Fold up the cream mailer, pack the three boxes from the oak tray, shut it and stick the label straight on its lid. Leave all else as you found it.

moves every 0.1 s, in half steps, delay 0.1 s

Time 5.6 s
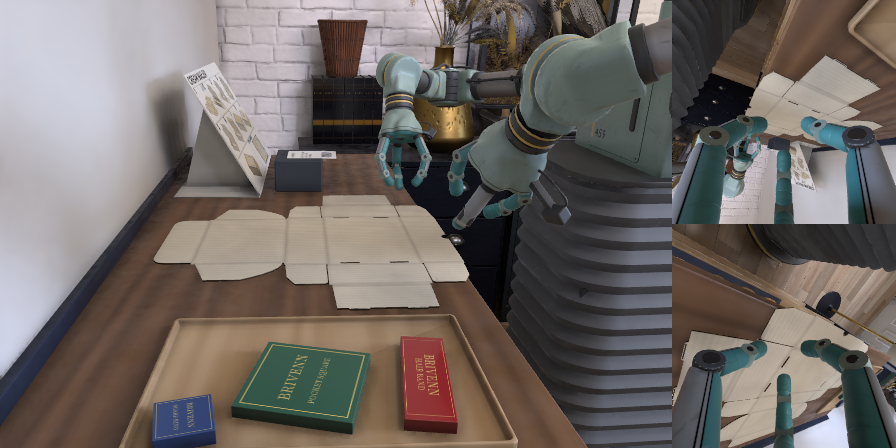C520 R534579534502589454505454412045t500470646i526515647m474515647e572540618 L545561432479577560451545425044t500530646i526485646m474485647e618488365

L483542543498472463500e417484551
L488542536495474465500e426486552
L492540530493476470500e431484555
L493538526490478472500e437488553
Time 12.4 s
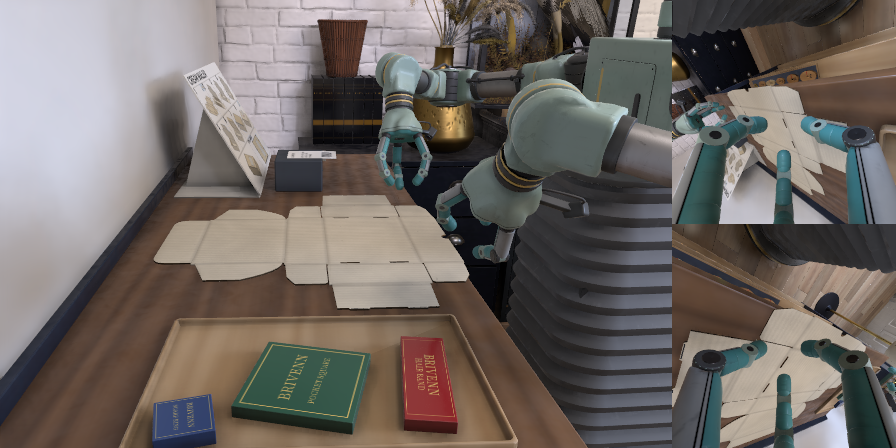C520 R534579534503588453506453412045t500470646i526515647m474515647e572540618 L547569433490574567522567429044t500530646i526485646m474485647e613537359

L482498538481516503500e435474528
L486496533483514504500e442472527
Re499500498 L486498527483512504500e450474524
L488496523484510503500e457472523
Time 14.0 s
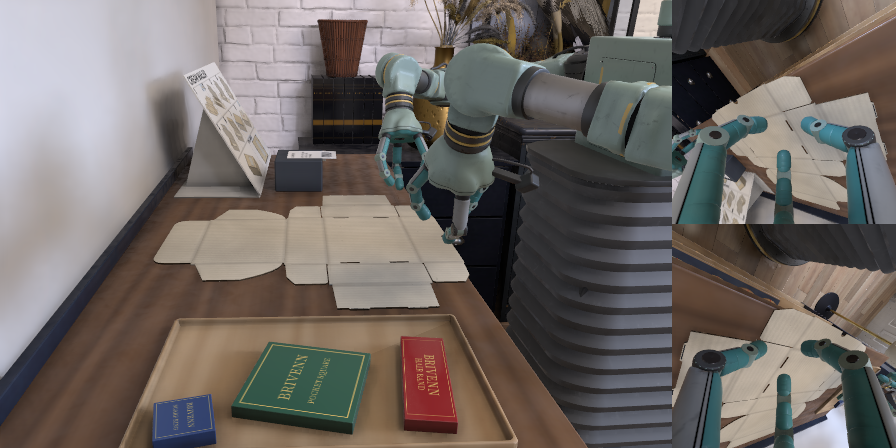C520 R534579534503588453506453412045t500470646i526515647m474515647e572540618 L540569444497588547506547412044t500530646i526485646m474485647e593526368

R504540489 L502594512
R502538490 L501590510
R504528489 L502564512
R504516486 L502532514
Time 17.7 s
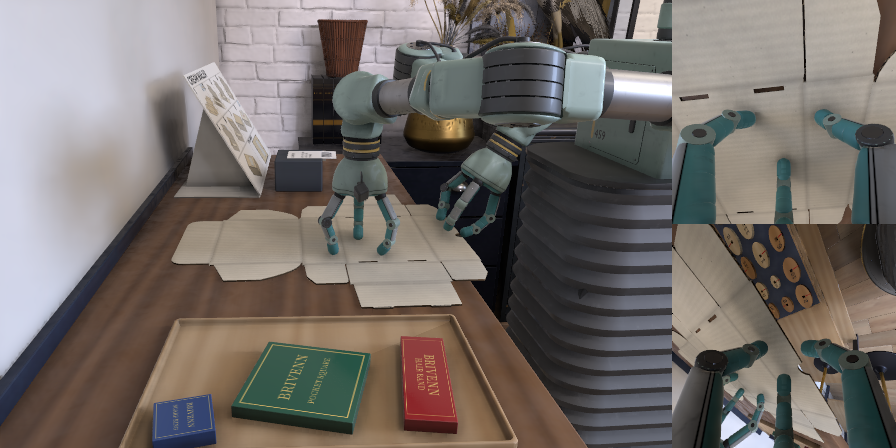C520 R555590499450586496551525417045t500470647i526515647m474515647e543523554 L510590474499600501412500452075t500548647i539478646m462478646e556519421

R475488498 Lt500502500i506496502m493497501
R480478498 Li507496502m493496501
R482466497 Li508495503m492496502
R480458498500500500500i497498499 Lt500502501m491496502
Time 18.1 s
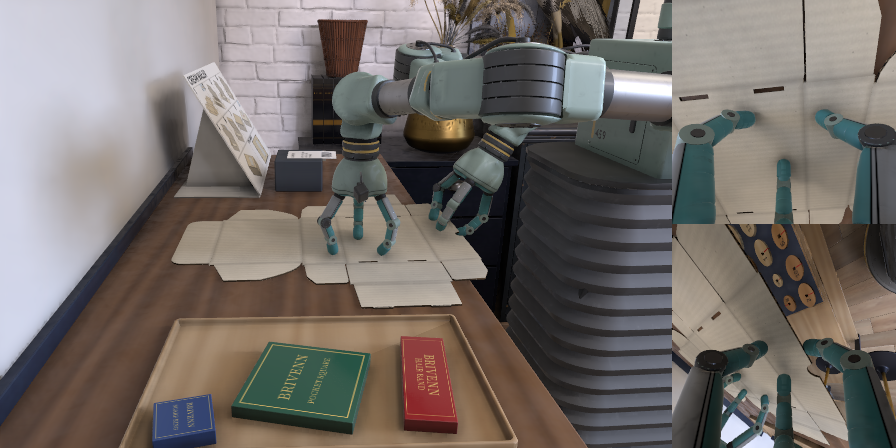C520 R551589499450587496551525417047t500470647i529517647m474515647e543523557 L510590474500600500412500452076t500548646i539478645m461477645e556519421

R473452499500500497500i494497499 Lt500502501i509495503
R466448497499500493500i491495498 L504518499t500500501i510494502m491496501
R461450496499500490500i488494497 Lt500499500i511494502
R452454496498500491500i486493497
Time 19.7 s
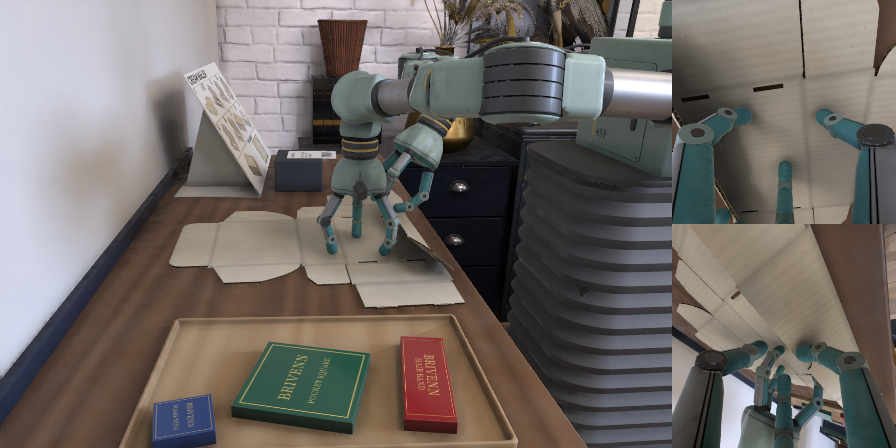C520 R523579497448582476554511417039t500470647i519512643m474515647e547528580 L510590474500600500412500452084t500549647i545475647m455476647e555519422

R490510498i505501504 Li509493500
Ri508502506 Lm500497501
Ri509503506 Lt500499499i505496500m501498500
R492510499500500503500i510504506 Lt500495499i495502500m507502500
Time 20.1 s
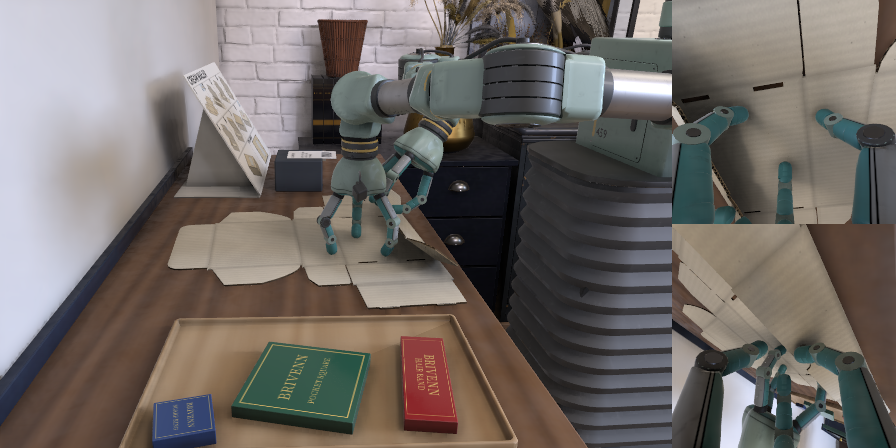C520 R523579497445580476554511416038t500470647i518511642m474515647e547529580 L509590474500600500412500452085t500549647i547474646m455476646e555519422

Ri512505506 Lt500491499i488506499m512505499
Ri514505507 Lt500502500i496501500m503499500
Ri515506507 Li495500501m503498501
R492514499i517507507 Lt500507501m501497501
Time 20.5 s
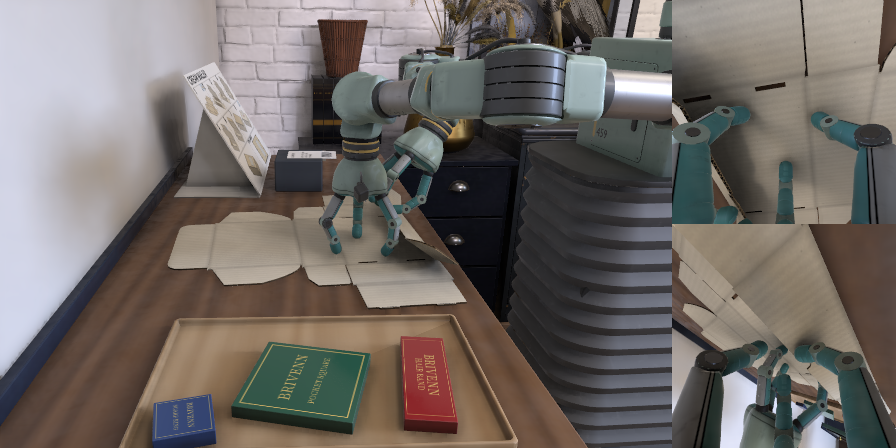C520 R523579497445580475554511417039t500470647i518512643m474515647e547529581 L510590474501600501412501452078t500542646i545476646m458478646e555520421

R492514499500502503500i518508507 Lt500506501i495500502m501496501
Ri519509507 Lt500504501i494500502
Ri521509507 Lm502496501
R493518498501500502500i522510506 Li494501501
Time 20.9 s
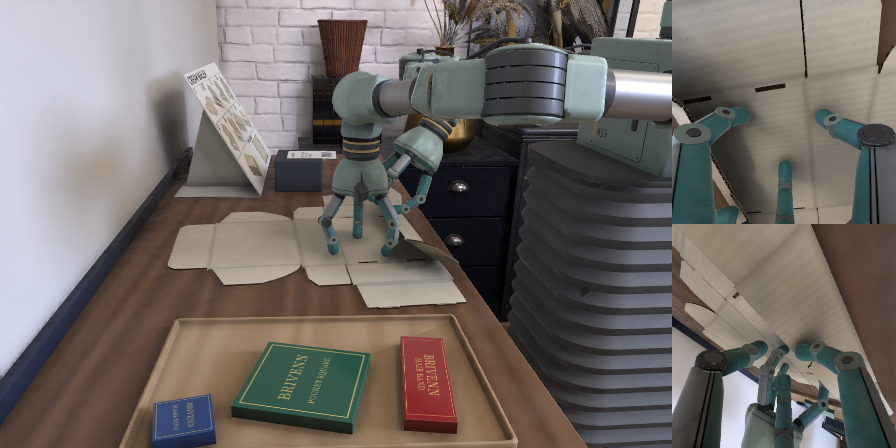C520 R522579497444579475553512416040t500470647i520512645m474515647e547529581 L510590474500600500412500452083t500549647i545475646m457477646e555519422

Ri523511506 Li493501501m502496501
Ri524511506
R493518501501502502500i525512506 Li492501501m502496501
R493520501i526513506
Ri527514505 Lm502495501
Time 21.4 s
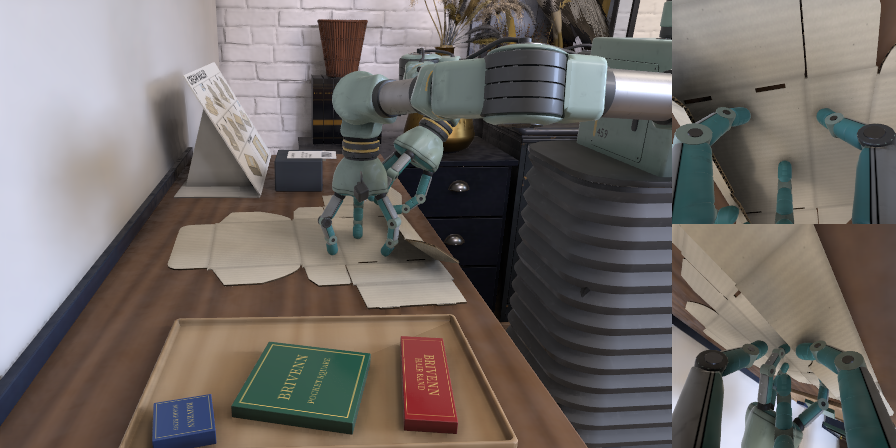C520 R522579497443579475553512416041t500470647i521512645m474515647e547529581 L510590473500600500412500452083t500550647i544475646m457477646e555519422

R494522499500500503500i528514505 Li491501501
Ri529514505 Lt500500499i491502501m503495501
R494522499i529515505
Ri530515505 Lt500499500i490502501
Ri531516505 Lt500499500
Ri532516505 Li489502500
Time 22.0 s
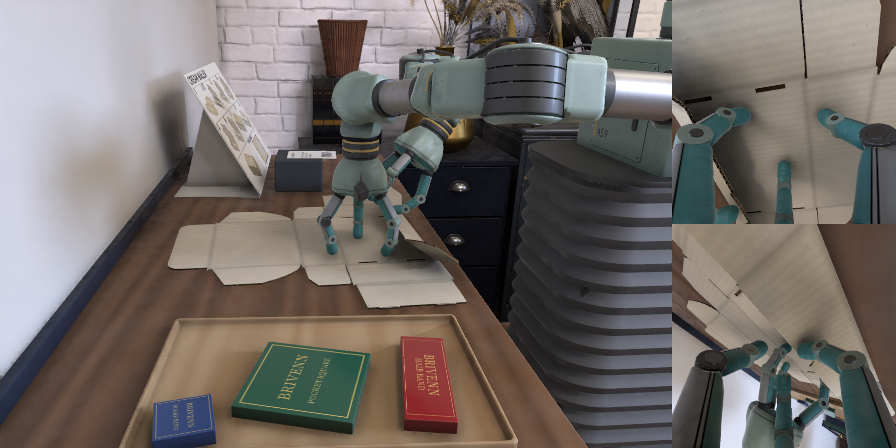C520 R522578497442578475553512416042t500470647i523513645m474515647e547529581 L510590473501600500413501452083t500550647i544475647m457476647e555519422

Ri532517505 Lt500499500
hold
Li489503500
Ri533518505
Ri533518504 Li488503500m503496500
hold
R500520500503502497500i534518504
R517500499508502485500i534518504 Li488503499m504496500
R541480499515502472500 Li487503499
R567470499523502465500 L503512500500502503500
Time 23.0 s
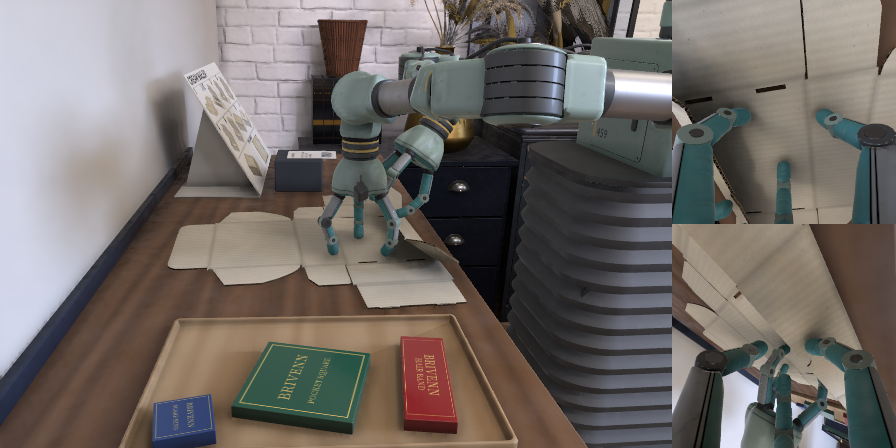C520 R524578497447582478553512416056t500470647i541523649m474515647e547528580 L510590473501600500413501451082t500549646i543475647m458475646e555519422

R585470499527504467500i497499500 L504502499m503497501
R580466499527504470500i477488499 L506476501i493503500
R561460504521502472500i473486498 L506444501i496502500m502499501
R543452529515502474500i479489497 L506412501i505499501m500501500
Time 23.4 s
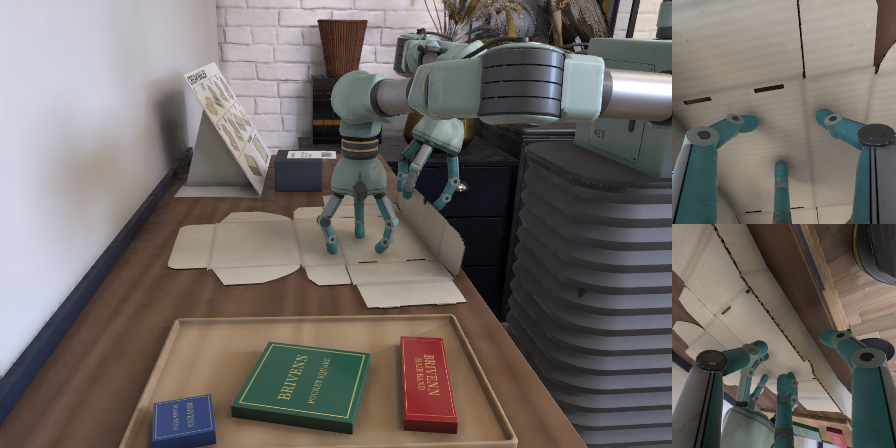C520 R537573498464593492554514417057t500470647i542524650m474515647e545518571 L510589473500600500412501452075t500548646i532478646m460472647e556519421

R533454558509502477500 L510398497498498501500i509498501m498503500
R521468584504504483500 L540400482498488501500i509498501m498503500
R509486589498504488500 L571410464500476500500m498502500
R504500586496504493500 L597442442504460505500i503499500
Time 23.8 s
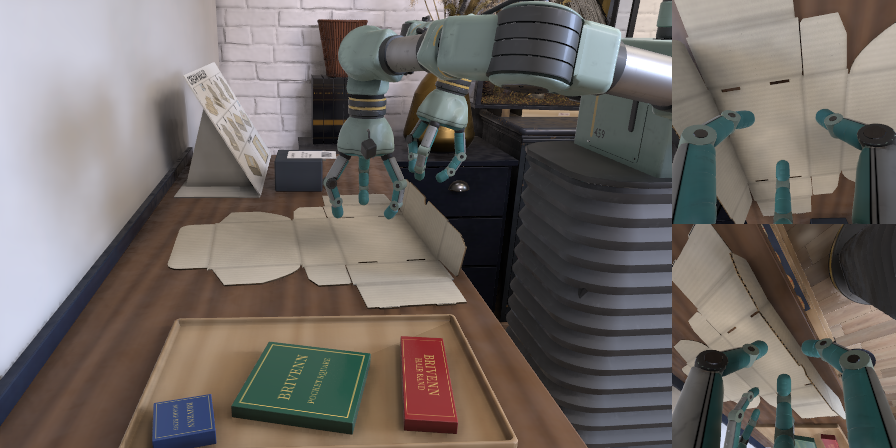C520 R542566508476597498555512417045t500470647i527516647m474515647e547512576 L513571472499600500414499449079t500549647i540476647m459475647e558508419

R502502574498504494500 L607476429506446510500
R502502568498504494500 L612500422508438516500
R501502567498504494500 L614506421508436516500
R502502571498504494500 L612506422508438516500
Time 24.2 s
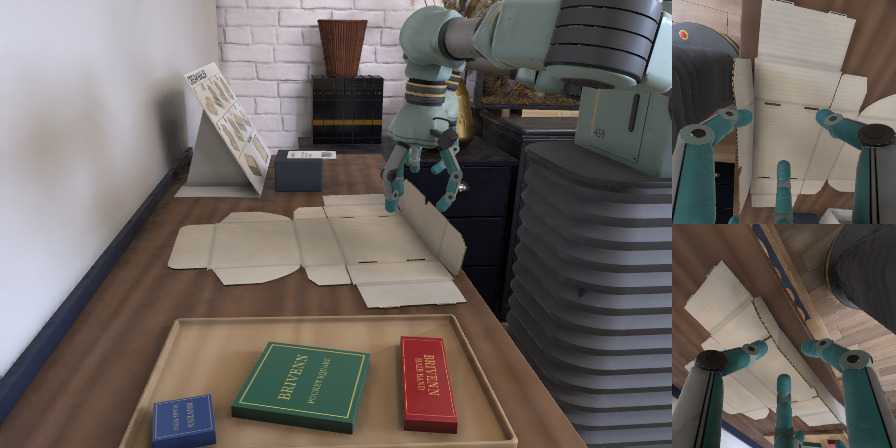C520 R542567522480598496553507416045t500470647i527516647m474515647e553514592 L532567460491600502435496424081t500549647i542476647m458475647e568504399

R502502568499506496500 L606504430507442515500
R501500548 L572504453506460510500
R502500522499502498500 L536502478503480503500
hold
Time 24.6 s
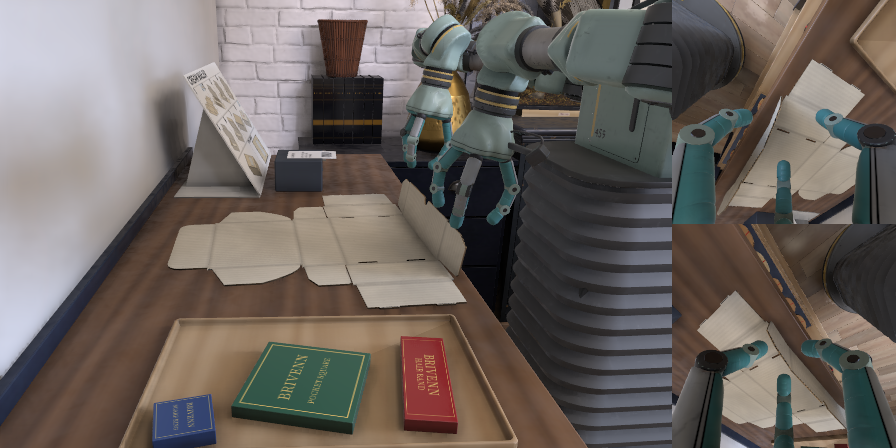C520 R542567533482598495551505414045t500470647i527516647m474515647e560516604 L549568449481598502463495407081t500549647i542476647m458475647e580508381

hold
R500498500
R498500501 L504498502500498500500t500496500i497502500m503502500
R480512504500498500500 L501510507500490500500t500488500i490506500m510506500
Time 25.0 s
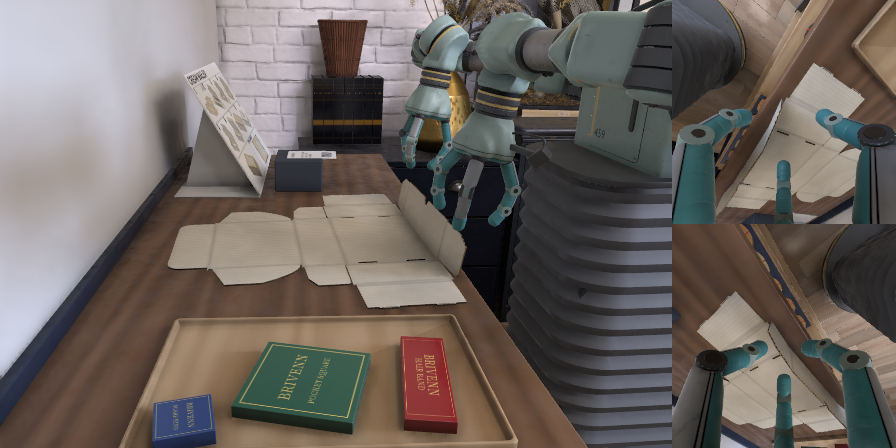C520 R541568533483598495551505414045t500470647i527516647m474515647e560516605 L548568449482598502464495407081t500549647i542476647m458475647e581508381

R458530506500496497500 L496528511502480499500t500488500i490506500e482516515
R457564505 L489562512t500488500i489506500m511506500e477536514
R470584502 L485584507502490499500t500499500i498501499m502501499e481548508
R489568499 L491568502t500492498i489506497m511506497e487544506
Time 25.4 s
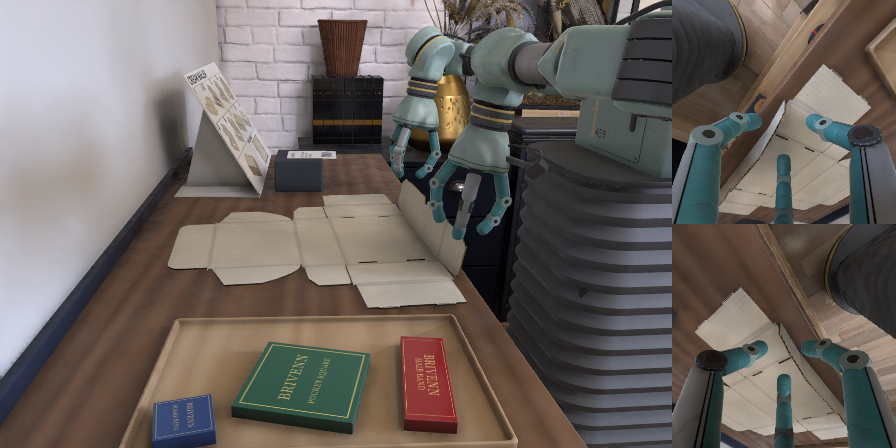C520 R535575533485599495553504415045t500470647i527516647m474515647e560520605 L547575450483599501472496404056t500535647i531482647m469481647e578510383

R497532497498500501500 L497534500t500497500i497502500m503502500
L503504500t500496500i497502500m503502500
Lt500497499i496503499m504503499
Lt500487495i483510493m517510493
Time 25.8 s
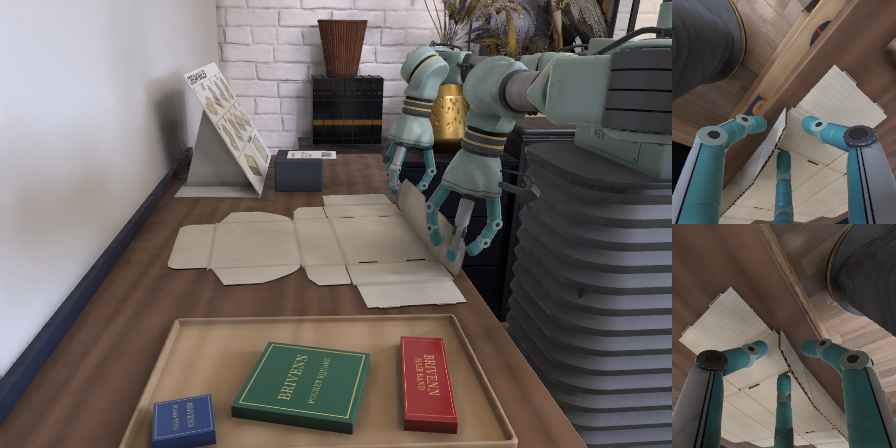C520 R534582533484599494553504415045t500470647i527516647m474515647e559525605 L546582450483599501473497404046t500532646i527484646m473484646e577516383

Rt500505500i496498500m504498500 Lt500498500i497502500m503502500
R503498500t500506500i495497500m505497500 Lt500501502i502499502m498499502
Rt500506500 L503498500t500502503i503498504m497498504
Rt500506500i495497500m505497500
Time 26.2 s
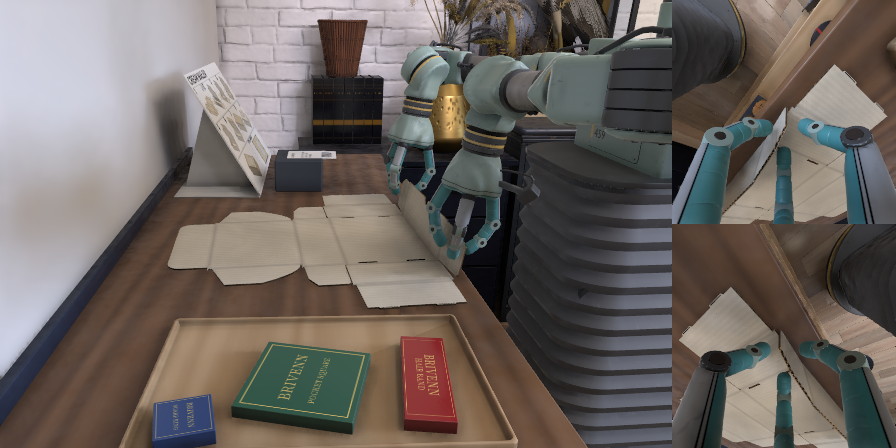C520 R534582533484599494553503415037t500475647i524514647m477513647e559525605 L546582450483599501473497404036t500528646i522488646m478487646e577516383

Rt500506500i495497500m505497500 Lt500496501i497502501m503502501
Rt500506500i495497500m505497500 Lt500496500i496502500m504503500
Rt500506500i495497500m505497500 L503498500t500495500i496503500m504503500
Rt500506500i495497500m505497500 Lt500494500i495503500m505503500
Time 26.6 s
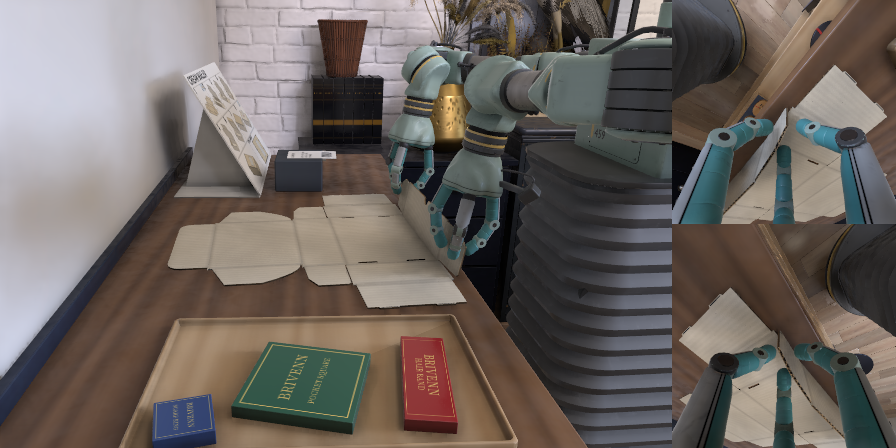C520 R534582533484599494553503415024t500482647i518511647m482510647e559525605 L546582450483599501473497404029t500524647i519489647m481489647e577516383

Rt500506500i495497500m505497500 Lt500495500i495503500m505502500
Rt500506500i495497500m505497500 Lt500495500i495503500m505502500
Rt500506500i495497500m505497500 Lt500495500i495503500m505503500
Rt500506499i495497499m505497499 Lt500495500i495503500m505503500
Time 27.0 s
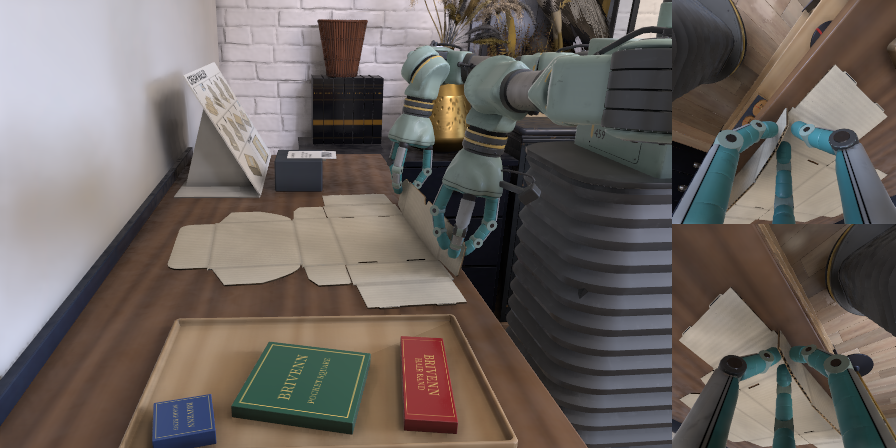C520 R534582533484599494553503415011t500489647i513508647m488507647e559525605 L546582450483599501473497404016t500517647i514492647m486492647e577516383

Rt500506499i495497499m505497499 Lt500495500i495503500m505503500
Ri499499499m505497499 Lt500495500i495503500m505503500
Rm504497500 Lt500495500i494503500m505503500
Rm504497500 Lt500495500i499500499m501501499
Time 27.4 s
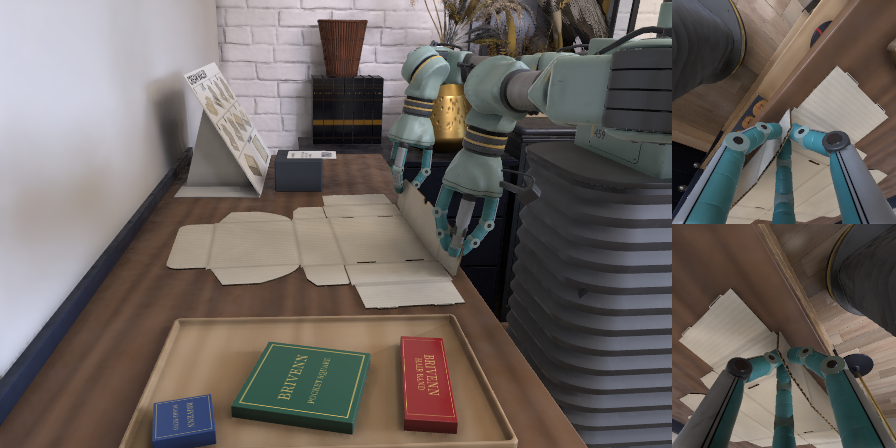C520 R534582533484599494553503415004t500493647i511507647m492505647e559525605 L546582450483599501473497404006t500512647i510495648m491495648e577516383

Rt500507497i491494496m507496496 Lt500494500
Rt500516490i479487487m518489486 Lt500494499i496502498m503501498
Rt500525483i469482476m528484474 Lt500489493i481511489m516509490
Rt500526481i469482473m529483472 Lt500481486i470517478m527515480
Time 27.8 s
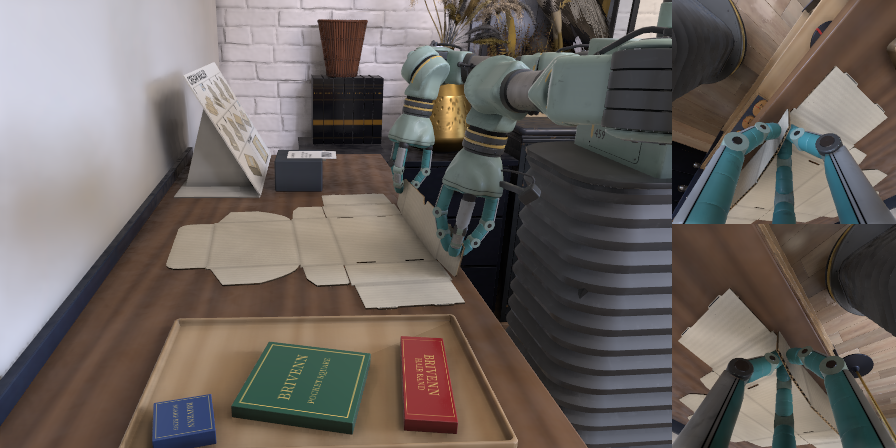C520 R534582533484599494553504415000t500494647i509506647m494504646e559525605 L546582450483599501473496404003t500508648i510494648m492496647e577516383

Ri469482473m529483473 Lt500476481i465521469m532518472
Li466520470m530516474
R504498499 L503498500t500477484m530516474
R506498501 L506498501i467519471
R506498501501494502500 L503498500497508500500
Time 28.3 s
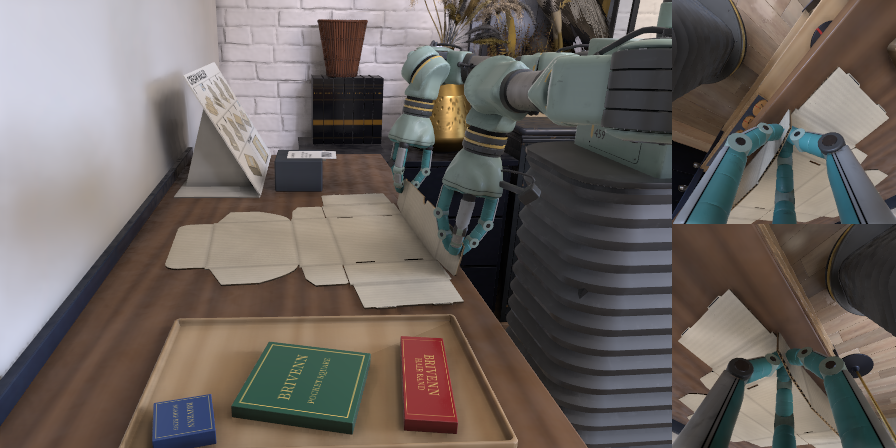C520 R534582533484599494553504415000t500495646i509506646m495504646e559525605 L546582450483599501473497404000t500507646i508496647m495498645e577516383

R506494495506468501500i470482474 L487494497493546498500
R504492489513436500500 L471492496487586497500
R490490479517408499500e483460473 L457490502485612497500
R475490474517394499500 L455492514485616497500
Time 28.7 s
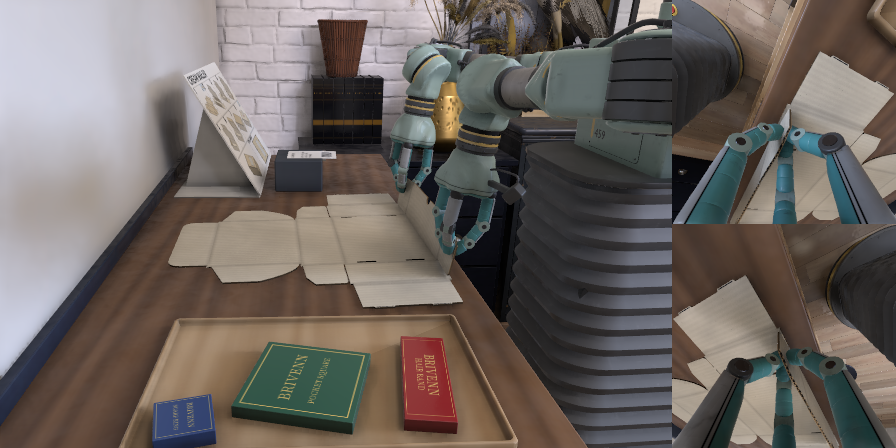C520 R535581532485599495571507430000t500495646i508506646m494503646e559524604 L543581450485599502443493418000t500507646i508496647m495499645e577514383

R463490465517386499500 L455490527485616497500t500476483
R465492459517382499500 L461492538483618498500
R473494452517380499500 L468494545483622498500
R483494449516378500500 L477494550483622498500
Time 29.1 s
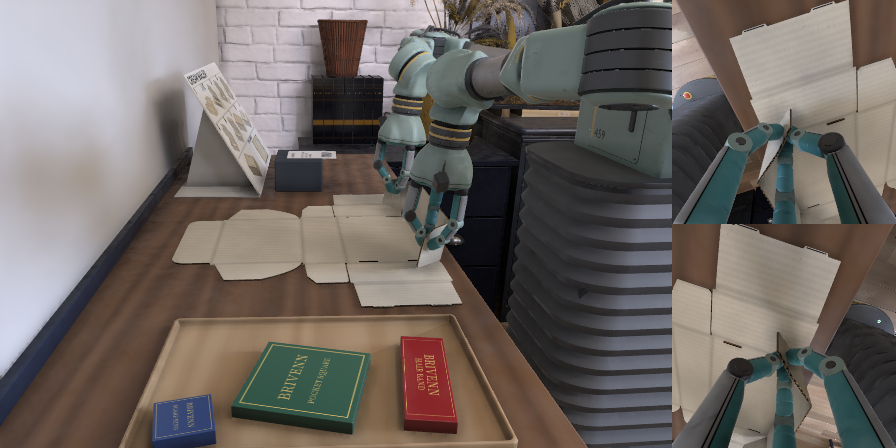C520 R529580526489599497599511495000t500495646i509506646m495504646e555516596 L535580454488599501403489478000t500507646i508496647m495499645e573509390

R494496445517378502500 L488496554483622498500
R504496445515378503500 L496498555483622498500
R513498447517382502500 L506498555484618500500e476472562
R521500454516388500500 L514500551484614500500
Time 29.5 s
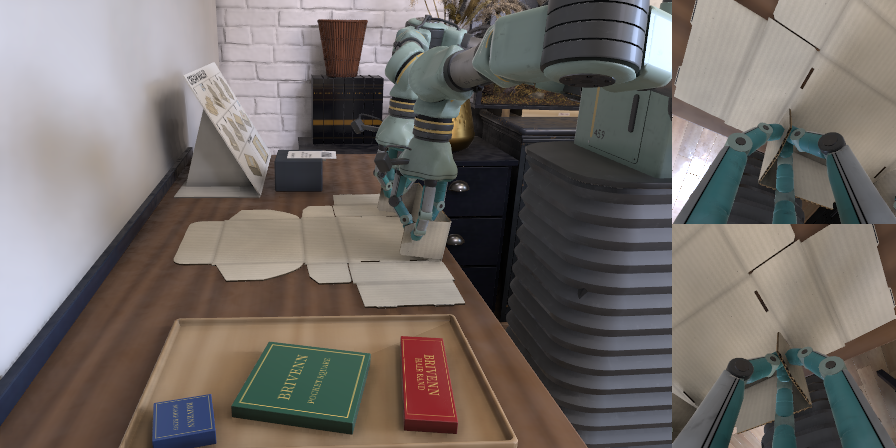C520 R528580516489599500575508566000t500495646i509506646m495504646e550510585 L532580463490599498415492552000t500507646i508496647m495499645e567504401

R528500458514394501500 L522500545486608502500
R531500466513400500500 L526502538487602500500
R532500473511412501500 L530500530489588499500
R530502480508426501500i470480474 L526502522490572498500
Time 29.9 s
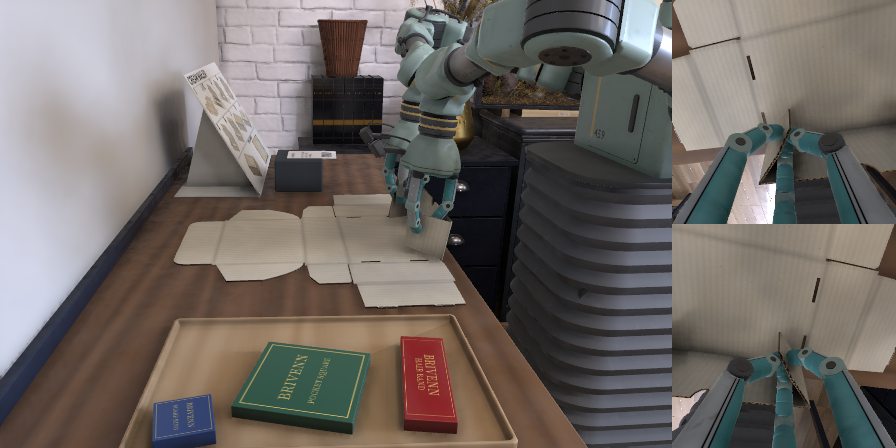C520 R532580510489599502519500598000t500496646i508507646m495504646e549506577 L536580471488599496466499594000t500507645i508495647m495499645e564499410

R521502485506452501500t500524483 L517504514494546499500t500477484
L508504509
R503504495500492500500i472478474 L501504504500506500500i468521471
L500504503502502499500m531516473
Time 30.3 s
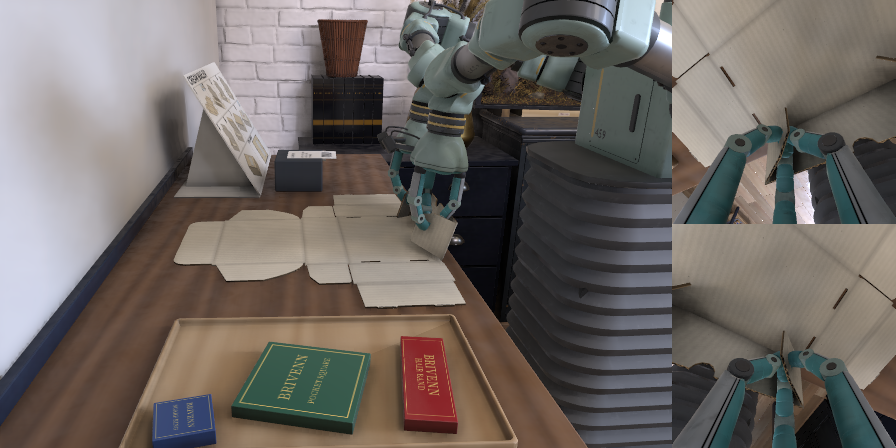C520 R536580508488599503491496600000t500497645i507509646m494504646e548503573 L539580473488599495492504600000t500506645i507494647m494499646e563497413

R502504496i473477474
R500502497497506503500 L498504501503494500500
R487502506493540501500m530483472 L488502492507460502500
R472500516487580500500 L474500478513420503500i469522472m531516472
